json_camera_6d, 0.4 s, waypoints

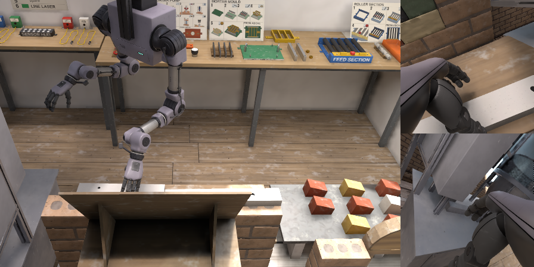R -731 -137 1888, -23 89 38, -54 21 -82, 86, tips 15 -4 124, 25 97 126, 5 97 126, -15 97 122, -38 96 106. L -343 239 1655, -34 76 55, -5 -60 80, 85, tips 15 3 125, 25 -97 126, 5 -97 126, -15 -97 122, -38 -92 108. Base. Camera 1297, 3 -78 -63
{"right": {"position": [-0.731, -0.137, 1.888], "rotation": [0.810, 0.396, -0.433, -0.538, 0.207, -0.817], "gripper": 0.086, "thumb": [0.015, -0.004, 0.124], "index": [0.025, 0.097, 0.126], "middle": [0.005, 0.097, 0.126], "ring": [-0.015, 0.097, 0.122], "little": [-0.038, 0.096, 0.106]}, "left": {"position": [-0.343, 0.239, 1.655], "rotation": [-0.939, -0.240, -0.246, -0.054, -0.604, 0.795], "gripper": 0.085, "thumb": [0.015, 0.003, 0.125], "index": [0.025, -0.097, 0.126], "middle": [0.005, -0.097, 0.126], "ring": [-0.015, -0.097, 0.122], "little": [-0.038, -0.092, 0.108]}, "base": [0.000, 0.000, 0.000]}

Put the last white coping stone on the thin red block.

{"right": {"position": [-0.730, -0.136, 1.888], "rotation": [0.809, 0.398, -0.433, -0.539, 0.207, -0.816], "gripper": 0.086, "thumb": [0.015, -0.004, 0.124], "index": [0.025, 0.097, 0.126], "middle": [0.005, 0.097, 0.126], "ring": [-0.016, 0.097, 0.122], "little": [-0.038, 0.096, 0.107]}, "left": {"position": [-0.341, 0.239, 1.654], "rotation": [-0.938, -0.242, -0.247, -0.053, -0.603, 0.796], "gripper": 0.085, "thumb": [0.015, 0.004, 0.125], "index": [0.025, -0.097, 0.126], "middle": [0.005, -0.098, 0.125], "ring": [-0.016, -0.098, 0.122], "little": [-0.038, -0.095, 0.106]}, "base": [-0.006, -0.012, -0.041]}
